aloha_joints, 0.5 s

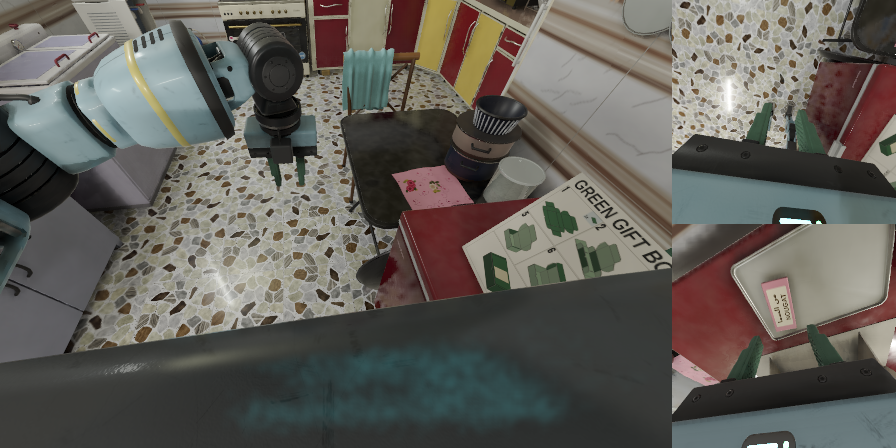R joints 83 100 -98 71 109 -71 68, 227 -729 126, 6 13 -99, -98 19 -3, 63. L joints 100 14 -84 85 87 -96 68, 477 26 273, 7 2 -100, -5 -100 -2, 34. Torso joints 513. Base. Head -8 52. Camera 92 -11 609, 61 -9 -79, -14 -99 0
[1.752, 0.240, -1.474, 1.484, 1.524, -1.673, 1.185, 0.31, 1.452, 1.737, -1.709, 1.242, 1.904, -1.232, 1.178, 0.57, 0.513, 0.000, 0.000, 0.000, -0.142, 0.908]

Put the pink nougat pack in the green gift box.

[1.753, 0.241, -1.473, 1.486, 1.524, -1.673, 1.186, 0.31, 1.357, 1.624, -1.865, 1.121, 2.077, -1.032, 1.069, 0.57, 0.513, 0.000, 0.000, 0.000, -0.142, 0.908]
